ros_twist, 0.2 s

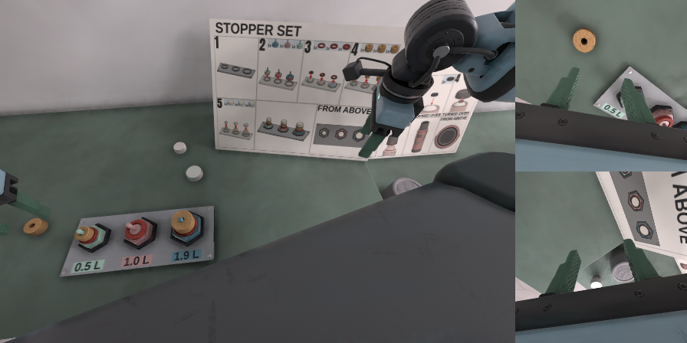R 377 -349 119, 0 0 -100, 78 -63 0, 60. L 452 349 83, 0 -1 -100, 17 -99 1, 58. Base. Camera 175 -24 458, 51 -18 -84, -34 -94 0

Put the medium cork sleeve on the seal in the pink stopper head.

right_twist: {linear: {x: 0.000, y: 0.000, z: 0.000}, angular: {x: 0.00, y: 0.00, z: 0.00}}
right_gripper: {position: 0.060}
left_twist: {linear: {x: 0.077, y: 0.115, z: -0.057}, angular: {x: 0.02, y: -0.01, z: -0.48}}
left_gripper: {position: 0.058}
cmd_vel: {linear: {x: 0.000, y: 0.000}, angular: {z: 0.00}}
